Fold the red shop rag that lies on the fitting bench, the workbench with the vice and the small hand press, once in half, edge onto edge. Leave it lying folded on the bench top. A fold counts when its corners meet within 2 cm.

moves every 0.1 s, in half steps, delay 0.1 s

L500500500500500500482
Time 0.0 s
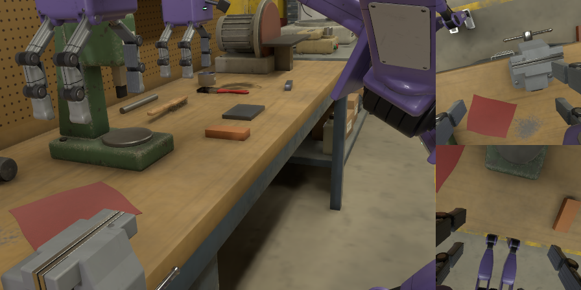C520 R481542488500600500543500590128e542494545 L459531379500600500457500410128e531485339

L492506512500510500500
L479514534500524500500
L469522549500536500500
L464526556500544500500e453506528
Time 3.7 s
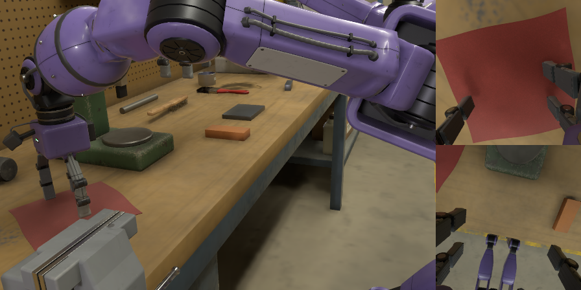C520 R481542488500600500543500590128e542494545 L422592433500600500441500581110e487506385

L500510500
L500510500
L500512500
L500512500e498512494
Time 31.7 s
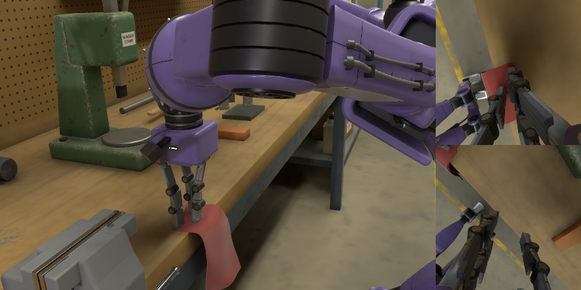C520 R503555481500600500480500598043e545502553 L480592420500600500412500548010e506509343

L497506500500530500500
L483506507500520500500
L464506516e480498526
L447506525
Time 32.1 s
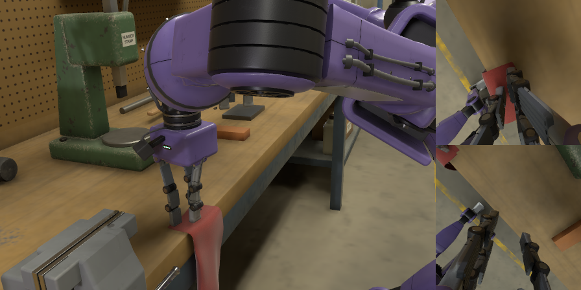C520 R503555481500600500480500598044e545502553 L478592421500600500423500564010e506509344

L436506530
L428506534
L423506536
L421506538
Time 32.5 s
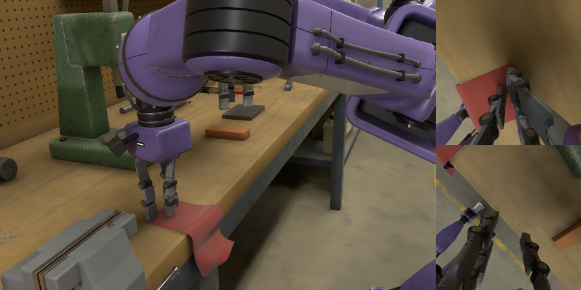C520 R503555481500600500480500598043e545502553 L468592426500600500424500565010e499507353

L423506536
L426506534
L431506531e474510555
L443506526
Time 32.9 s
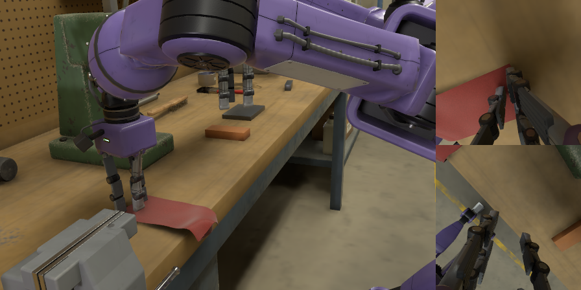C520 R503555481500600500480500598044e545502553 L450593434501600500424500565010e493506367

L455506521
L472506511
hold
hold
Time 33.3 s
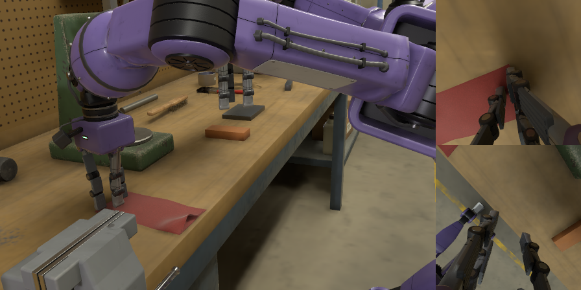C520 R503555481500600500480500598044e545502553 L440593439500600500424500565010e489507375

hold
L497494500
L499478499
L502448496
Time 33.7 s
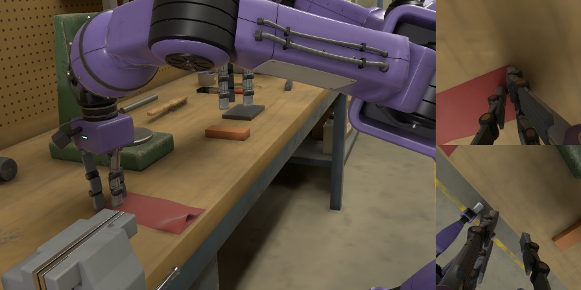C520 R503555481500600500480500598043e545502553 L440592439500600500424500565010e489507375

L506422492500500500540
L511412488500500500540
L515412484499500499540
L518422481499500499540
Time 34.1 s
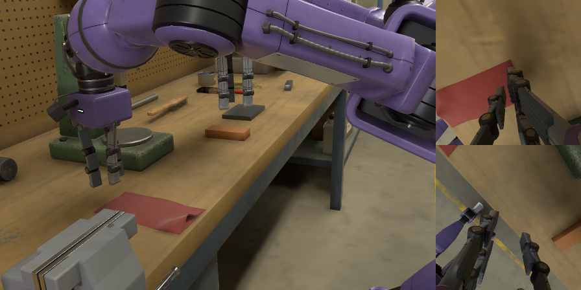C520 R503555481500600500480500598044e545502553 L441580438500600500424499564010e492503371

L519436483500502500540
L515454484500500500540
L511472488499500499538
L506488495
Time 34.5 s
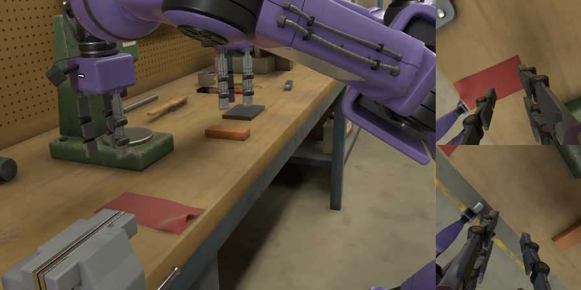C520 R503555481500600500480500598044e545502553 L445563433499600501424499565052e496499366

hold
hold
hold
hold
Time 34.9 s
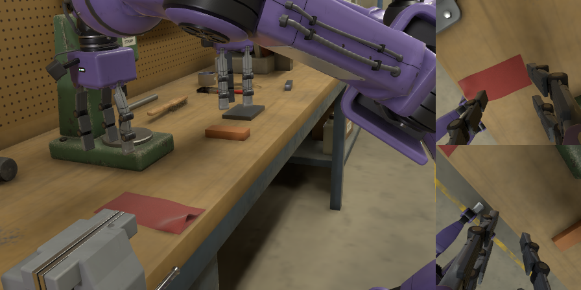C520 R503555481500600500480500598044e545502553 L446561433500600500424500565070e497499365

hold
hold
hold
hold
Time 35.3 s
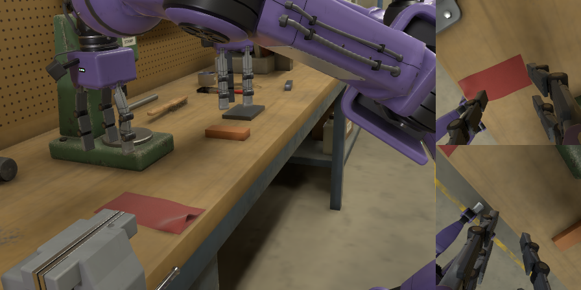C520 R503555481500600500480500598044e545502553 L446561433500600500424500565070e496499365

hold
hold
hold
hold
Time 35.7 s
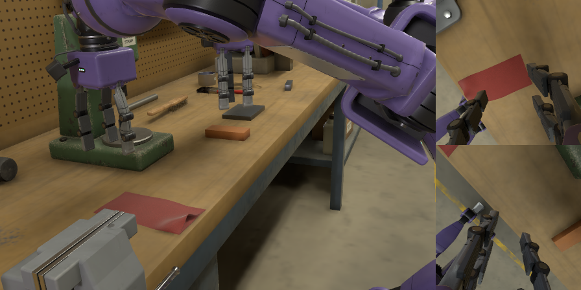C520 R503555481500600500480500598044e545502553 L446561433500600500424500565070e496499365

done
